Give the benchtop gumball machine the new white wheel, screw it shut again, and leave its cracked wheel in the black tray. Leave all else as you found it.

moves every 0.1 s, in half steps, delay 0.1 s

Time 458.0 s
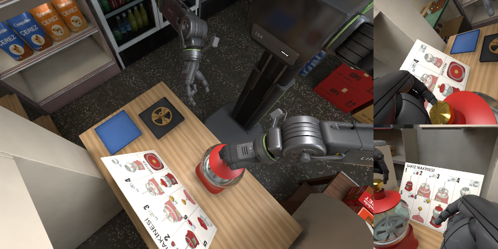C566 R509627332547577457433500426038t512505604i512574606m506536562r491534555l482532550e476603438 L529626279502600498599498484017t513481604i512440605m506463553r492465548l482466543e625572271

L502500502504632502500
L500500504504600502500t499485496m500499500r500499499
L502500504504556504500
hold
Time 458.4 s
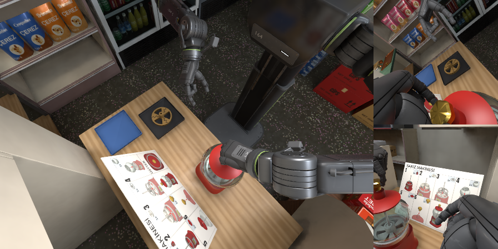C566 R508628332547577457433500426038t512505604i512574606m506536562r491534555l482532550e476603438 L529626279500600499571499430017t514480604i512440605m505462553r492464547l482465543e617578270

hold
hold
L502500502502500498500
hold
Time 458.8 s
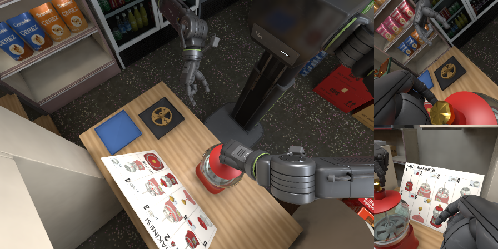C566 R509627332547577457433500426038t512505604i512574606m506536562r491534555l482532550e476603438 L529626279500600500570500428017t512480604i512440605m505462553r492464547l482465543e617579269

hold
hold
L502498502500488500500t500491498i502511498
L502500502498470500500t500499500i500501500e516490501
L504500502498432500500t500501500i500499500
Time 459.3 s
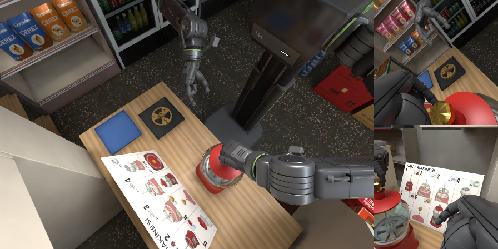C566 R509627332547577457433500426038t512505604i512574606m506536562r491534555l482532550e476603438 L529626279500600500571500430017t512481604i512440605m505462553r492464547l482465543e617579269

L504500500498396500500t501501500i500498500e551462509
L504500502500374502500t501502500i500498500
L502496504500368502500t501503500i500499500
L502494504500366504500t500507500i500495500m500501503r500500501l500501502e496468508
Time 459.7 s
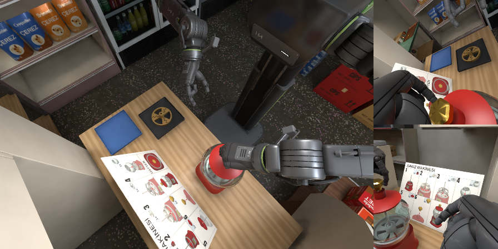C566 R509627332547577457433500426038t512505604i512574606m506536562r491534555l482532550e476603438 L529626279502600499599498484021t513483604i513436606m505462553r492464547l482465543e625571271

L500494504498364504500i500495500m500500505r500502505l500501505
L498496502496362504500m500500505r500501504l500501504
L498496502496360504500i500500499m500500505r500503504e409452515
L498496502496360502500i500501500m500501504r500501504l500500501e382422536
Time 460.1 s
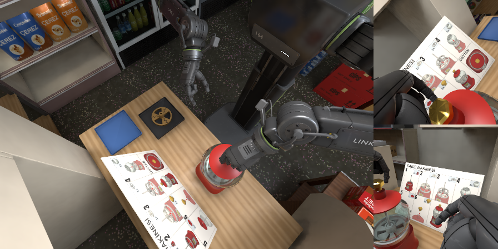C566 R509627332547577457433500426038t512505604i512574606m506536562r491534555l482532550e476603438 L530626279502600501585498552029t512488604i513431606m505462557r492465551l482466547e621568272

L500496502496360500500m500501504r500501504l500500501e365394563
L502494502496358498500l500500501e355384592
L502494502494364498500l501501503e359396608
L502492502494400498500e396432588
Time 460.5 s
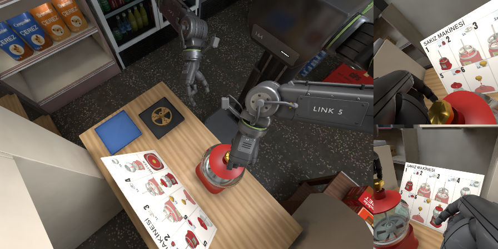C566 R509627332547577457433500426038t512505604i512574606m506536562r491534555l482532550e476603438 L529627280500600502509498600029t512489604i513432606m505463562r492467555l482467548e595548285

L502492502496444498500
hold
hold
L504498498498500500500
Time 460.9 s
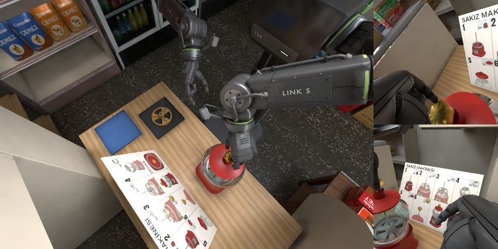C566 R508627332547577457433500426038t512505604i512574606m506536562r491534555l482532550e476603438 L529626280500600500475500597029t512489604i513432606m505463562r492466555l482468550e588544291

hold
hold
hold
L502500502t500495500i500505500
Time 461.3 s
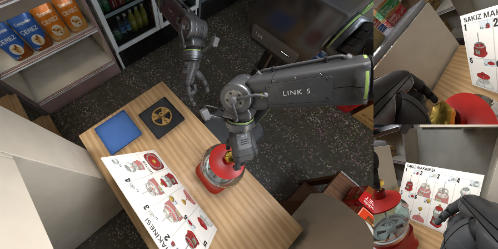C566 R509627332547577457433500426038t512505604i512574606m506536562r491534555l482532550e476603438 L529626279500600499475501597029t512489604i513432606m505463562r492466555l482468550e588544291

hold
Lt500495500i500505500
Lt500496500i500506500
Lt500496500i500506500
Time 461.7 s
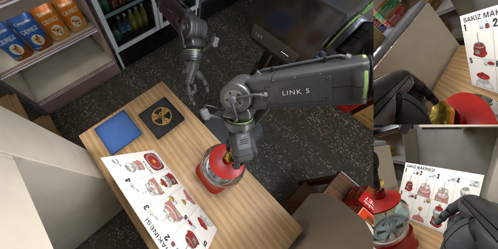C566 R509627332547577457433500426038t512505604i512574606m506536562r491534555l482532550e476603438 L529626279500600499475501597023t512485605i513436606m505463562r492466555l482468550e588544291

Lt500501500i500506500
Lt500498499i500504499
Lt501491498i501510497m500500499r500500499l500499499
Lt501483496i502516495m500500497r500500497l500500498
Lt502481496i503518495
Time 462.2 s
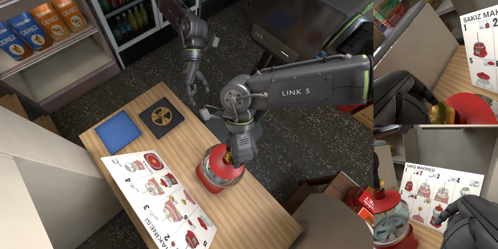C566 R509627332547577457433500426038t512505604i512574606m506536562r491534555l482532550e476603438 L529626279500600499475501597019t513484604i513442605m506463562r492466555l482467550e588544291

L502498502500506500500m500500497l501500498e500496502
L502498502500518500500m500500497r500500498l501500498e506490504
L502498500500544500500t501482496r500500498
L502498500502582500500m500500497r500500498l500500498
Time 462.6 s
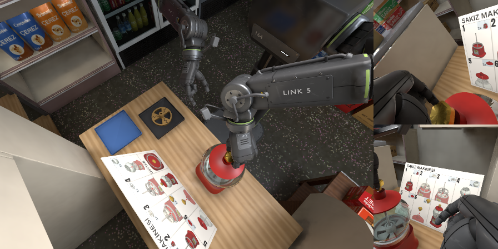C566 R509627332547577457433500426038t512505604i512574606m506536562r491534555l482532550e476603438 L529626280500600499482501598018t513483604i513442605m506463558r492467552l483467547e590543292

L502500502502614500500e601536435
L502500502502632500500m500500498r500500498l500500498e627582409
L502500502502638502500m500500498r500500498e641622402
L502498502500638502500e634632421
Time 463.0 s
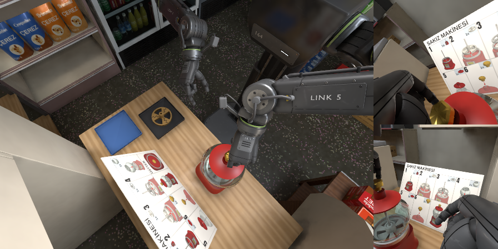C566 R509627332547577457433500426038t512505604i512574606m506536562r491534555l482532550e476603438 L529626280501600501546499589017t512482604i513441606m506463555r492467550l482467545e609553279

L502498500500638502500e611618448
L502500502500636502500t502484496i502519494m500499498r499499499l500499499
L502500502500634502500
L502498502502632504500
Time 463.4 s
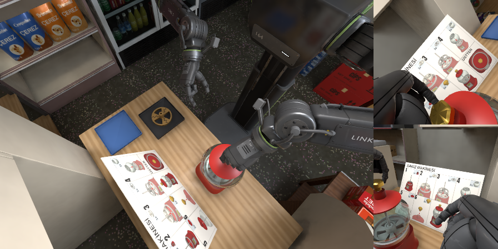C566 R509627331547577457433500426038t512505604i512574606m506536562r491534555l482532550e476603438 L529626279502600499596498527017t513482604i513441605m506463553r492466548l482467544e624569272

L502498500502632504500
L502498502504636502500
L502498502504626502500r500499499l500499499
L502498504506586502500e448522495
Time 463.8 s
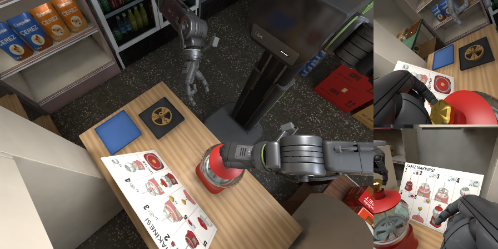C566 R509627332547577457433500426038t512505604i512574606m506536562r491534555l482532550e476603438 L529626279502600498587497451017t514481604i512440605m506462552r491466548l482466544e620577270

hold
hold
L504498504500504500500t498485496r500499500
hold
